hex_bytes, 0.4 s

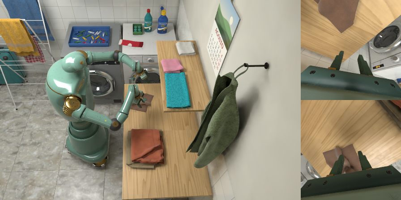R -22 1480 1081, 30 95 7, -41 19 -89, 44. L 23 1440 1310, 45 88 14, -37 4 93, 44. Base. Camera 2450, 3 80 60, 100 -3 0

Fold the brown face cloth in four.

8008008008008008009AA8008008008008008009998E488B7FC
